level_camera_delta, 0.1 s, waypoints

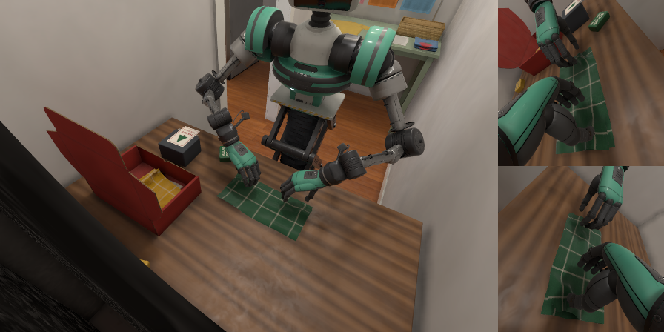R 16 639 599, 3 100 -4, 74 -4 -67, 52, tips 15 13 124, 21 80 125, 4 80 125, -13 81 122, -27 83 110. L 184 637 514, -5 100 0, 96 5 -29, 50, tips 15 -15 124, 21 -80 125, 4 -80 125, -12 -81 122, -28 -83 109. Base. Camera 694, 3 70 71, 100 -4 0

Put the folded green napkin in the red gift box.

R490500439500502499499t500500500i500500500m500500500r500500500l500501500 L474500513499508495501t500501500i500500500m500500500r500499500l500499500 B500500500
